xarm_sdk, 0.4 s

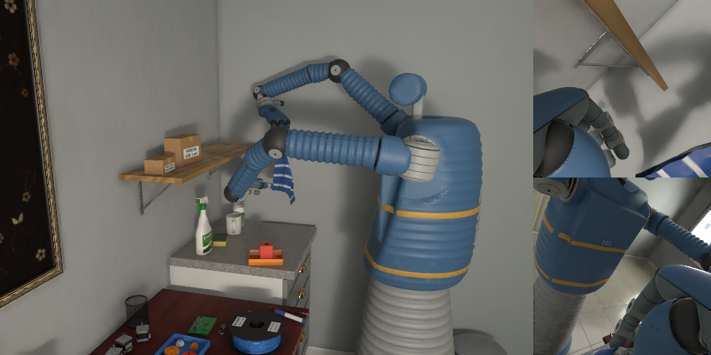R 623 -316 1334, -8 9 -99, -64 76 12, 0, tips 27 68 195, 38 89 200, 7 85 198, -22 84 193. L 684 -232 1167, -56 -80 -21, -82 57 0, 56, tips 27 -34 198, 37 -116 199, 8 -116 199, -22 -116 194. Camera 128 1709 1637, 26 -94 -21, -96 -27 0
right.set_servo_cartesian([622.5, -316.0, 1334.2, 173.1, -0.1, -139.9])
right.set_gripper_position(0)
right.move_thumb(26.8, 67.6, 195.4)
right.move_index(37.7, 89.4, 199.7)
right.move_middle(7.3, 85.2, 197.6)
right.move_ring(-22.0, 83.8, 193.5)
left.set_servo_cartesian([684.4, -232.3, 1166.5, -179.4, -78.1, -125.6])
left.set_gripper_position(308)
left.move_thumb(26.6, -34.4, 197.6)
left.move_index(36.8, -115.9, 199.3)
left.move_middle(7.5, -116.0, 199.5)
left.move_ring(-22.0, -116.4, 193.8)

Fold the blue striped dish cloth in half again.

right.set_servo_cartesian([622.7, -316.0, 1334.2, 173.1, -0.1, -139.9])
right.move_thumb(29.4, 85.5, 188.4)
right.move_index(35.9, 74.5, 194.8)
right.move_middle(7.9, 82.2, 196.5)
left.set_servo_cartesian([674.0, -248.8, 1161.5, -179.4, -78.1, -125.6])
left.set_gripper_position(241)
left.move_thumb(26.8, -40.2, 197.6)
left.move_index(36.8, -110.3, 199.2)
left.move_middle(7.0, -109.1, 199.5)
left.move_ring(-22.0, -109.5, 193.8)
